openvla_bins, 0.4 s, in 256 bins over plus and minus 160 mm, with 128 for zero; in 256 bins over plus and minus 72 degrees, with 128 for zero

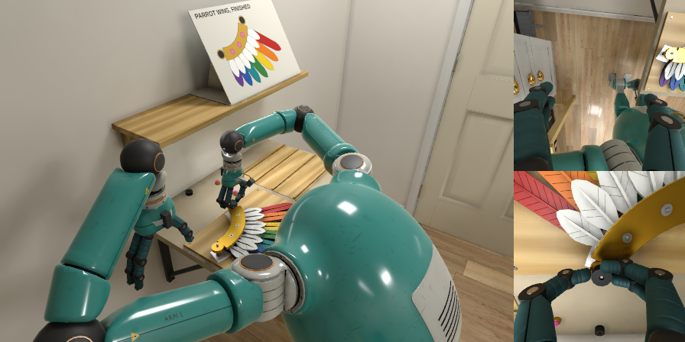R -76 112 1196, 0 85 52, -56 43 -71, 18, tips 0 -19 129, 12 9 128, -12 23 132. L -194 178 736, 1 85 53, 58 -44 69, 126, tips 0 75 145, 12 -74 147, -12 -74 147. Base. Camera 774, -2 -85 -53

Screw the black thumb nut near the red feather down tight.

128 128 128 128 128 128 71 128 125 128 128 142 129 128 128 127 128 128 128 128 128 128 255 128 128 128 128 128 128 128 128 128 128 128 128
